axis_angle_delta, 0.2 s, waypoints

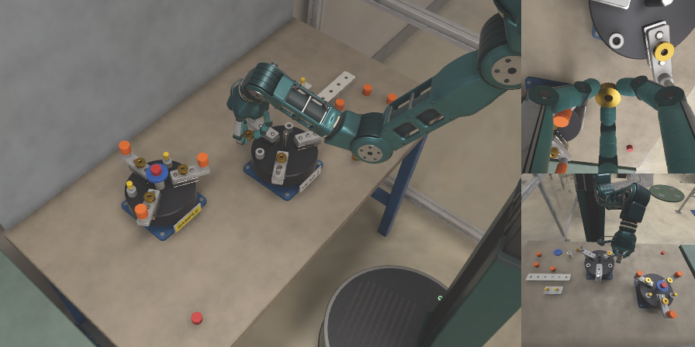R 563 49 206, 0 1 -100, -86 50 0, 22, tips 0 -19 152, 16 9 152, -18 10 152. Camera 120 824 1221, 28 -53 -80, -88 -48 1

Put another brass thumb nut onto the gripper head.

position: 0.1 -3.9 -0.2; rotation: -0.25 -0.14 -0.96 1.1; gripper: 0.7; thumb: 0.0 1.3 -0.5; index: -1.7 -1.0 -0.9; middle: 1.6 -1.0 -0.8
